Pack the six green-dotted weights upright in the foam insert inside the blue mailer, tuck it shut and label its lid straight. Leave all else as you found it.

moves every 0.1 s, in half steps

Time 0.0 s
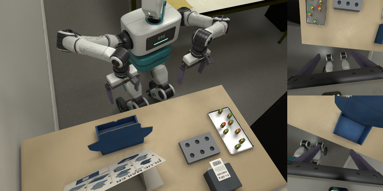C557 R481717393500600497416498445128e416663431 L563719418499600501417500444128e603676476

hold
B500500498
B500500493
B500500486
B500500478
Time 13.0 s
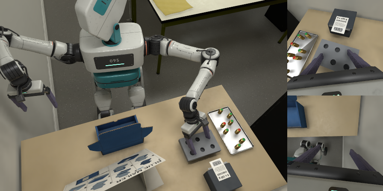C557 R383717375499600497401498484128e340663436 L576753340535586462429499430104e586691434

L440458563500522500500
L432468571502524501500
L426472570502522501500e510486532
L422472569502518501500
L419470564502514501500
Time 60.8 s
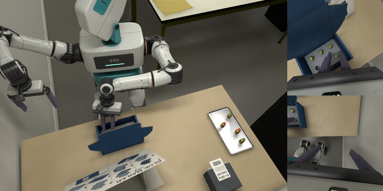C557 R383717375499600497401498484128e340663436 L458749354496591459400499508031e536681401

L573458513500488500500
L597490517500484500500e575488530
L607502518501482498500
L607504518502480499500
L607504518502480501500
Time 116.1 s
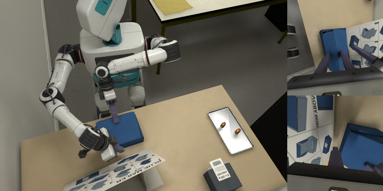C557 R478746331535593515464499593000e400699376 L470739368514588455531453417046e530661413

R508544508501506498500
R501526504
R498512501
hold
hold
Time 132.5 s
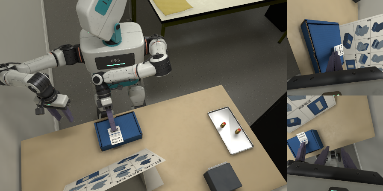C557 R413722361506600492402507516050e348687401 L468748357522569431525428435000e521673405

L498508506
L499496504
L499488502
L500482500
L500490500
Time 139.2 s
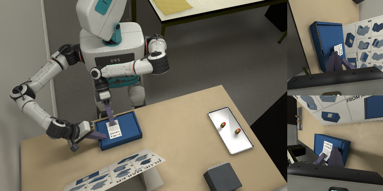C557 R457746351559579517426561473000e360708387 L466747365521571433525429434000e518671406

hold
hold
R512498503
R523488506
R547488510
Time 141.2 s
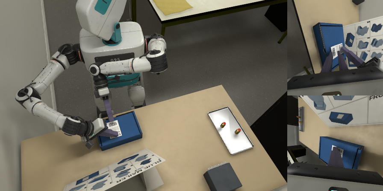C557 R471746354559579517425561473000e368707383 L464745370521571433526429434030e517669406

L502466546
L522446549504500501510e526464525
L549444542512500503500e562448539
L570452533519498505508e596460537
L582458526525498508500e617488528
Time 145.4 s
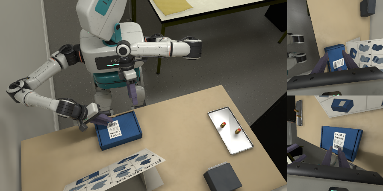C557 R460736367552585514420553471034e359701389 L492725386513589457531455417060e555664420

R441434480492500525522e512442501
R449442483492498523500
R458452485495498519504
R472468489496500514500
R485482494498500508500
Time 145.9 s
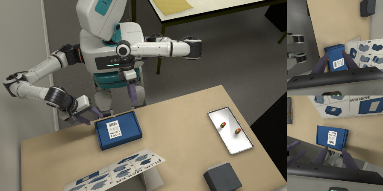C557 R448722363535593509412536468060e362690389 L492725386513589457531455417060e555664420

R492494498
R496498499
hold
hold
hold
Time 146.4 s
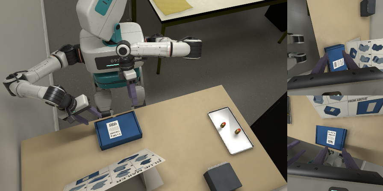C557 R446721362534594509412535468060e362689389 L492725386513589457531455417060e555664420

hold
hold
hold
hold
hold
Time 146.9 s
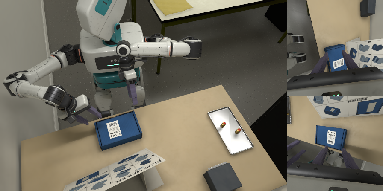C557 R446721362534594509412535468060e362689389 L492725386513589457531455417060e555664420

done
